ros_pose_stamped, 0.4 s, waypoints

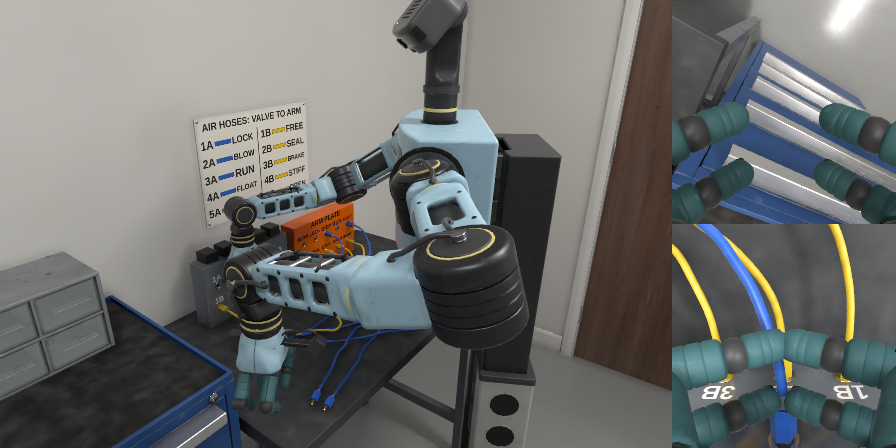R 518 -143 919, 0 0 -100, 49 87 0, 0, tips 19 -5 107, 19 5 107, -19 8 107, -19 -10 107. L 293 373 1030, 0 -1 -100, -1 100 -1, 33, tips 19 25 110, 19 -25 110, -19 -25 110, -19 25 109. Base. Camera 84 919 1549, 16 -91 -37, -99 -17 -2
right_pose: {position: {x: 0.5180, y: -0.1428, z: 0.9187}, orientation: {x: -0.255, y: -0.967, z: -0.001, w: 0.002}}
right_gripper: {position: 0.0000}
right_thumb: {thumb_x: 0.0186, thumb_y: -0.0046, thumb_z: 0.1071}
right_index: {index_x: 0.0186, index_y: 0.0052, index_z: 0.1070}
right_middle: {middle_x: -0.0186, middle_y: 0.0078, middle_z: 0.1066}
right_ring: {ring_x: -0.0186, ring_y: -0.0095, ring_z: 0.1071}
left_pose: {position: {x: 0.2926, y: 0.3726, z: 1.0301}, orientation: {x: -0.004, y: 1.000, z: -0.003, w: 0.000}}
left_gripper: {position: 0.0335}
left_thumb: {thumb_x: 0.0186, thumb_y: 0.0248, thumb_z: 0.1097}
left_index: {index_x: 0.0186, index_y: -0.0249, index_z: 0.1098}
left_middle: {middle_x: -0.0186, middle_y: -0.0250, middle_z: 0.1096}
left_ring: {ring_x: -0.0186, ring_y: 0.0251, ring_z: 0.1094}
base: {forward: 0.0000, left: 0.0000, turn_left: 0.000}

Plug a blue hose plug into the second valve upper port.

right_pose: {position: {x: 0.5266, y: -0.1484, z: 0.9185}, orientation: {x: -0.256, y: -0.967, z: -0.001, w: 0.002}}
right_thumb: {thumb_x: 0.0186, thumb_y: -0.0028, thumb_z: 0.1075}
right_index: {index_x: 0.0186, index_y: 0.0025, index_z: 0.1066}
right_middle: {middle_x: -0.0186, middle_y: 0.0062, middle_z: 0.1063}
right_ring: {ring_x: -0.0186, ring_y: -0.0069, ring_z: 0.1066}
left_pose: {position: {x: 0.2937, y: 0.3718, z: 1.0301}, orientation: {x: -0.004, y: 1.000, z: -0.003, w: 0.000}}
left_gripper: {position: 0.0336}
left_thumb: {thumb_x: 0.0186, thumb_y: 0.0250, thumb_z: 0.1101}
left_index: {index_x: 0.0186, index_y: -0.0245, index_z: 0.1101}
left_middle: {middle_x: -0.0186, middle_y: -0.0254, middle_z: 0.1097}
left_ring: {ring_x: -0.0186, ring_y: 0.0249, ring_z: 0.1095}
base: {forward: -0.0001, left: 0.0000, turn_left: 0.000}
